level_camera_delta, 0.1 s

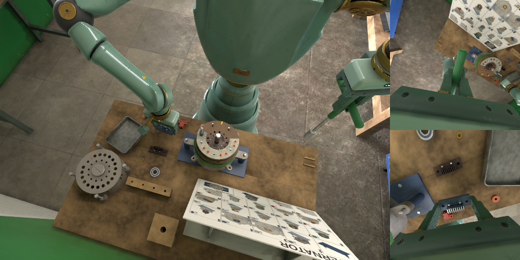R -109 753 348, 0 100 0, -93 0 38, 69. L 317 402 238, 0 100 0, -100 0 -7, 14. Base. Camera 1574, 0 91 41, 100 0 0

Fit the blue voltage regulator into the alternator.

R509445499500498500491 L500499500500500500486 B500500500
